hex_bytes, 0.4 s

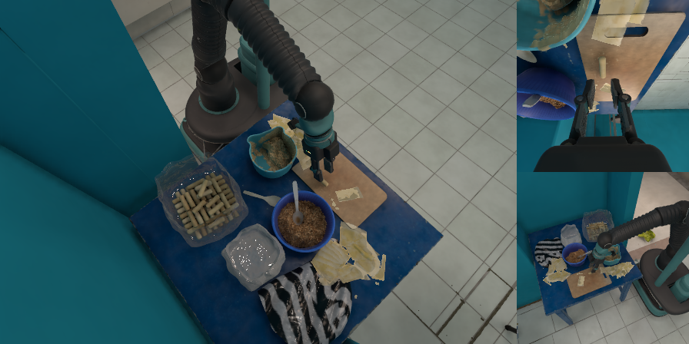R 147 698 309, 22 94 -26, 75 1 66, 27. Camera 764, -3 91 41, 100 4 0

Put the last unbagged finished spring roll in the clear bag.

814803861800800800B7E
